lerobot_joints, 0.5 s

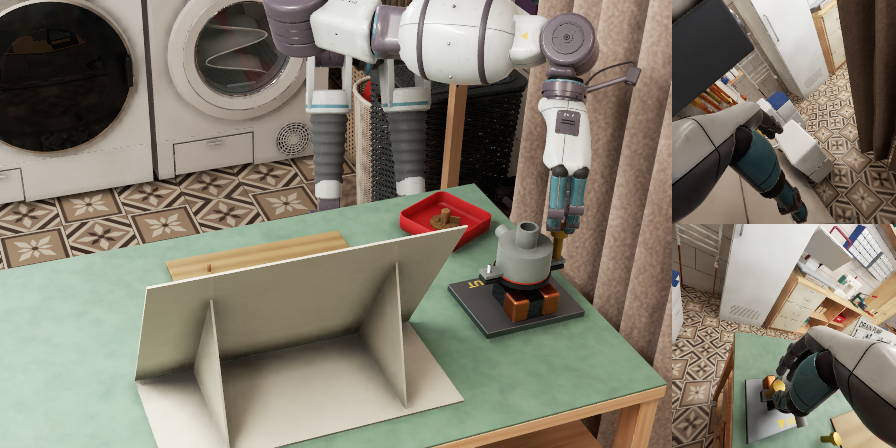R joints 92 4 -77 70 34 -89 80, 850 157 157, 0 0 -100, 95 -31 0, 25, tips 21 35 153, 34 81 154, 9 81 154. L joints 34 46 37 87 49 -95 -27, 572 776 199, 0 0 -100, -100 0 0, 119, tips 21 13 152, 30 -130 154, 6 -130 154. Torso joints 515. Camera 2231 -368 1035, -84 11 -53, 12 99 2
{"right_j1.pos": 91.9, "right_j2.pos": 3.6, "right_j3.pos": -77.0, "right_j4.pos": 69.9, "right_j5.pos": 34.2, "right_j6.pos": -89.4, "right_j7.pos": 80.1, "right_grip.pos": 21, "right_thumb_x.pos": 21.3, "right_thumb_y.pos": 34.8, "right_thumb_z.pos": 153.1, "right_index_x.pos": 33.9, "right_index_y.pos": 80.5, "right_index_z.pos": 154.2, "right_middle_x.pos": 9.0, "right_middle_y.pos": 80.8, "right_middle_z.pos": 154.0, "left_j1.pos": 34.4, "left_j2.pos": 46.0, "left_j3.pos": 36.8, "left_j4.pos": 86.9, "left_j5.pos": 48.8, "left_j6.pos": -95.0, "left_j7.pos": -27.2, "left_grip.pos": 100, "left_thumb_x.pos": 21.4, "left_thumb_y.pos": 13.5, "left_thumb_z.pos": 151.9, "left_index_x.pos": 30.0, "left_index_y.pos": -129.6, "left_index_z.pos": 153.6, "left_middle_x.pos": 5.8, "left_middle_y.pos": -130.1, "left_middle_z.pos": 154.5, "t1.pos": 515.1}

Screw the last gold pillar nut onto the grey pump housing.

{"right_j1.pos": 92.7, "right_j2.pos": 15.6, "right_j3.pos": -75.7, "right_j4.pos": 84.6, "right_j5.pos": 39.3, "right_j6.pos": -85.8, "right_j7.pos": 69.6, "right_grip.pos": 30, "right_thumb_x.pos": 21.4, "right_thumb_y.pos": 29.8, "right_thumb_z.pos": 153.1, "right_index_x.pos": 33.9, "right_index_y.pos": 85.8, "right_index_z.pos": 154.2, "right_middle_x.pos": 9.0, "right_middle_y.pos": 86.0, "right_middle_z.pos": 154.0, "left_j1.pos": 34.5, "left_j2.pos": 46.1, "left_j3.pos": 36.9, "left_j4.pos": 87.0, "left_j5.pos": 48.9, "left_j6.pos": -95.1, "left_j7.pos": -27.1, "left_grip.pos": 100, "left_thumb_x.pos": 21.4, "left_thumb_y.pos": 13.5, "left_thumb_z.pos": 151.9, "left_index_x.pos": 30.0, "left_index_y.pos": -129.6, "left_index_z.pos": 153.6, "left_middle_x.pos": 5.8, "left_middle_y.pos": -130.1, "left_middle_z.pos": 154.5, "t1.pos": 514.1}
